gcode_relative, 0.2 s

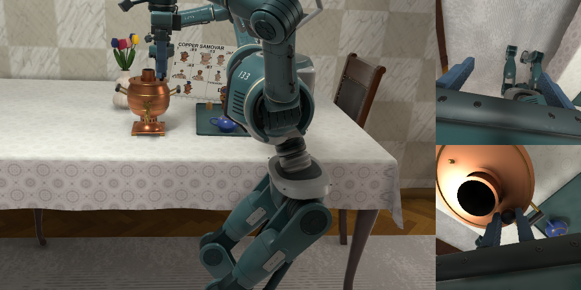R 364 -523 1023, 1 1 -100, -57 -82 -1, 24. L 352 224 1230, 0 0 -100, 0 -100 0, 110. Base. Camera 334 1353 1466, -11 -92 -37, -99 9 5

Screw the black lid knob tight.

T1 G91 G1 X0.0 Y0.0 Z0.0 A0.0 B0.0 C-0.3 S39.7
